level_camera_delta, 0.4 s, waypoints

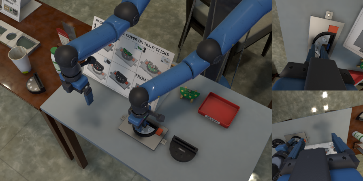R -246 955 635, 0 100 0, -82 0 57, 94. L -16 1132 588, 0 100 0, 57 0 82, 20. Camera 1995, -2 83 56, 100 3 0

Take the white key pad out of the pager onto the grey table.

R500500500 L500512499500501500500
